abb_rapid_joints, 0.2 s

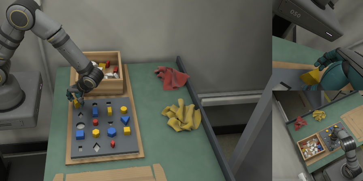R joints -2 28 -14 116 -152 -72 11, 336 -1 65, 3 4 -100, -74 67 0, 46, tips 13 10 104, 18 68 106, 3 69 105. Torso joints 505. Base. Camera 421 -851 897, 15 72 -67, 99 -16 5
MoveAbsJ [-1.7,28.4,-14.2,115.7,-152.5,-72.1,11.4], vmax, fine, tool0;
g_MoveTo 45.7;
Set_thumb [12.9,10.3,104.2];
Set_index [17.6,68.5,105.6];
Set_middle [3.4,68.6,105.3];
Set_torso [504.8];
Set_base [0.0,0.0,0.0];

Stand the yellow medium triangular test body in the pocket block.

MoveAbsJ [-1.9,28.3,-14.1,115.9,-153.0,-72.0,11.0], vmax, fine, tool0;
g_MoveTo 39.4;
Set_thumb [12.9,16.3,104.1];
Set_index [17.6,63.5,105.6];
Set_middle [3.4,63.6,105.3];
